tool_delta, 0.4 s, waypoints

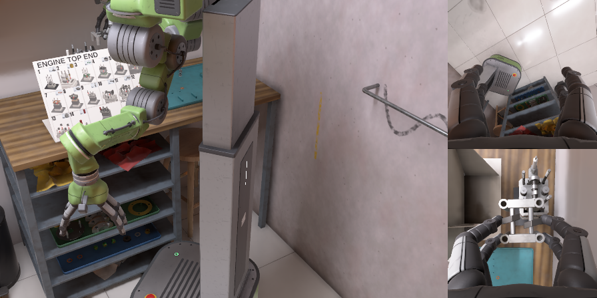R -473 720 1977, -35 91 -24, -56 0 83, 60, tips 19 -39 146, 18 38 147, -18 40 147, -18 -41 146. L -312 857 954, 0 100 0, -100 0 -5, 126, tips 18 74 147, 18 -74 147, -18 -74 147, -18 74 147. Base. Camera 1782, 1 54 84, 100 -2 0

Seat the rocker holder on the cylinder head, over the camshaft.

R566532532502500498485t500515497i500477495m500474495r500527494 L500500500500500500500 B500500500
